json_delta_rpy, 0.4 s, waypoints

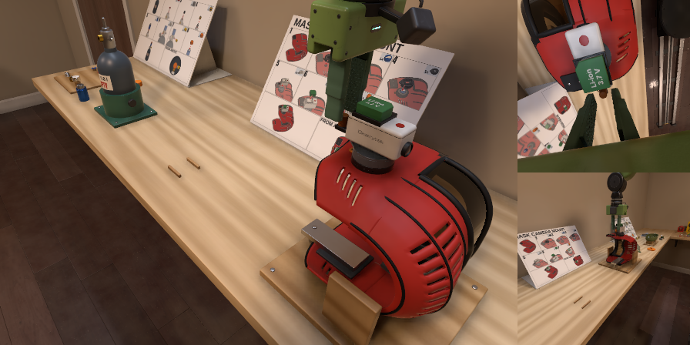R 800 -155 258, 0 0 -100, -91 42 0, 26. Camera 382 -217 462, 74 32 -59, 40 -92 1

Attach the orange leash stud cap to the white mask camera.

{"arm": {"position": {"x": 1.6, "y": 1.6, "z": 8.3}}}
